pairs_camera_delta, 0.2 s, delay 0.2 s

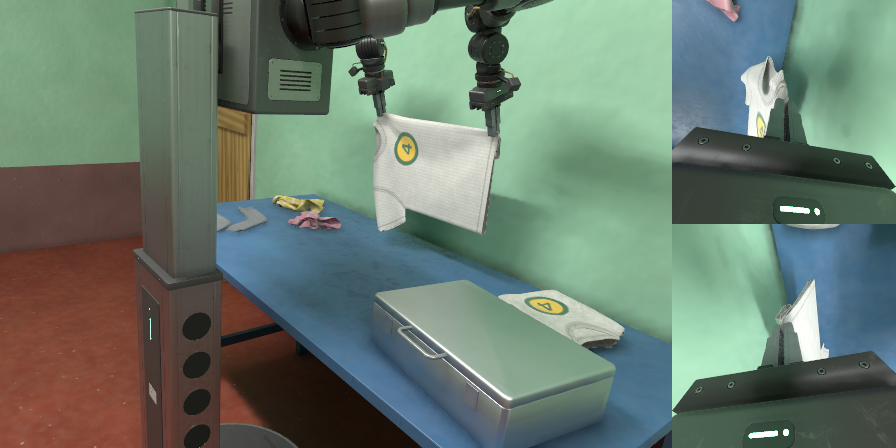R 403 -238 1301, 21 86 47, -78 44 -44, 4. L 146 -360 1637, 20 86 47, 79 -43 44, 4. Base. Camera 541, 8 -95 -29

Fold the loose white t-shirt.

R: position x=+33 y=-1 z=+25 rotation rx=+1.4 ry=+0.5 rz=-1.2 grip=+1 | L: position x=+34 y=-2 z=+25 rotation rx=+1.2 ry=+0.3 rz=-2.0 grip=+1 | base forward=+0 left=+0 turn_left=+0.0
